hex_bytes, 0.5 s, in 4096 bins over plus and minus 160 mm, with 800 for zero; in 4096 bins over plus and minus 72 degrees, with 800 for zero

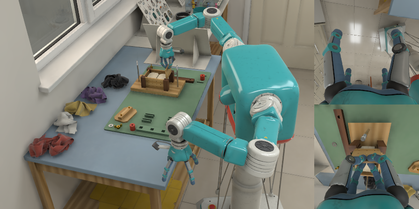R 1 1053 1906, 3 99 10, -91 7 -42, 8, tips 0 -10 123, 11 0 122, 0 11 123, -11 0 123. L 28 1006 1024, 0 100 0, -54 0 84, 126, tips 0 73 123, 73 0 123, 0 -73 123, -73 0 123. Base. Camera 1224, -3 57 82, 100 6 0

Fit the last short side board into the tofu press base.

7FA7FD8537F3810800FFF800800800800800800800800800800800800800800800800800800000800800800800800800800800800800800800800800800
